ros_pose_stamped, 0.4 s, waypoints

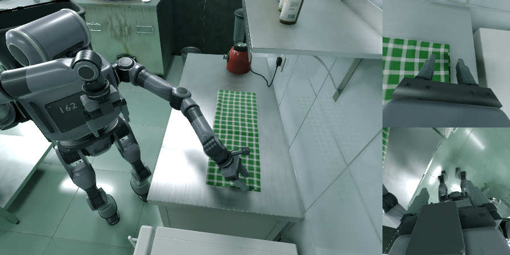R 401 38 1217, 0 0 -100, 0 -100 0, 94. L 726 379 940, 59 36 -73, 57 -82 6, 52. Camera 939 -52 1704, -55 42 -72, 61 79 -1
right_pose: {position: {x: 0.4012, y: 0.0379, z: 1.2171}, orientation: {x: -1.000, y: 0.001, z: 0.000, w: 0.000}}
right_gripper: {position: 0.0940}
left_pose: {position: {x: 0.7256, y: 0.3795, z: 0.9397}, orientation: {x: -0.883, y: -0.290, z: -0.359, w: 0.085}}
left_gripper: {position: 0.0516}

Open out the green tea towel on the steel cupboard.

right_pose: {position: {x: 0.4012, y: 0.0381, z: 1.2171}, orientation: {x: -1.000, y: 0.001, z: 0.000, w: 0.000}}
left_pose: {position: {x: 0.7263, y: 0.3912, z: 0.9287}, orientation: {x: -0.878, y: -0.285, z: -0.370, w: 0.107}}
